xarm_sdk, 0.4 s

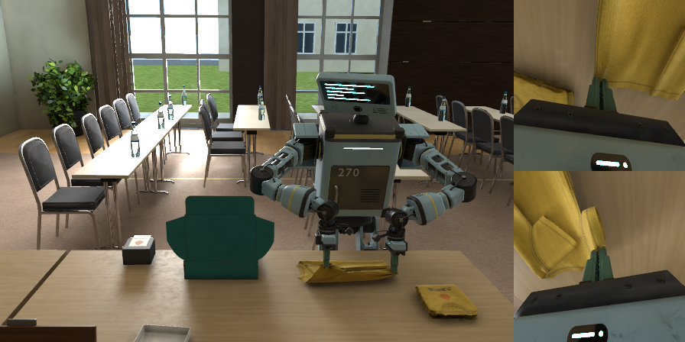R 477 -196 111, 13 0 -99, 99 1 13, 3. L 434 82 62, 17 0 -99, -99 0 -17, 3. Base. Camera 2015 -467 941, -96 0 -29, 0 100 1
right.set_servo_cartesian([476.9, -196.3, 110.7, 172.4, 0.2, 90.5])
right.set_gripper_position(24)
left.set_servo_cartesian([433.8, 82.3, 62.3, -170.2, -0.2, -89.8])
left.set_gripper_position(24)
base.move(0.0, 0.0, 0.0)

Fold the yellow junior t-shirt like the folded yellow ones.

right.set_servo_cartesian([410.5, -196.4, 120.2, 161.9, 0.4, 90.4])
right.set_gripper_position(0)
left.set_servo_cartesian([409.4, 81.8, 67.6, -155.9, 0.0, -89.8])
left.set_gripper_position(0)
